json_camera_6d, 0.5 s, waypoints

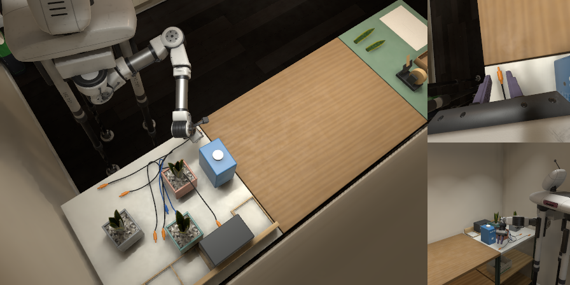R -77 -55 1565, 22 -2 97, 64 76 -13, 32. Base. Camera 1465, 4 -42 -91
{"arm": {"position": [-0.077, -0.055, 1.565], "rotation": [0.738, -0.650, -0.182, 0.637, 0.760, -0.132], "gripper": 0.032}, "base": [0.000, 0.000, 0.000]}

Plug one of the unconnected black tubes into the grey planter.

{"arm": {"position": [-0.095, -0.045, 1.562], "rotation": [0.738, -0.651, -0.177, 0.639, 0.759, -0.129], "gripper": 0.032}, "base": [-0.001, 0.000, -0.001]}
